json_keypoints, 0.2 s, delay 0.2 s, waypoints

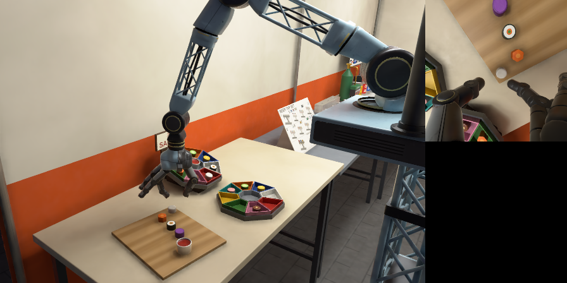R 637 293 94, 1 2 -100, 65 76 2, 48, tips 0 -36 176, 30 124 157, 0 34 178, -30 124 157. Camera -190 1100 717, 59 -73 -34, -77 -64 1
{"arm": {"points": [635.5, 290.9, 214.1, 614.9, 267.8, 93.4, 659.0, 319.0, 94.9], "thumb": [0.0, -36.5, 175.9], "index": [30.3, 124.2, 157.1], "middle": [0.0, 34.4, 177.7], "ring": [-30.3, 124.2, 157.1]}}

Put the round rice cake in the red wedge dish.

{"arm": {"points": [649.1, 300.5, 196.2, 628.9, 278.3, 75.1, 673.9, 329.1, 77.4], "thumb": [0.0, -37.2, 175.8], "index": [30.3, 124.3, 157.0], "middle": [0.0, 34.5, 177.6], "ring": [-30.3, 124.1, 157.0]}}
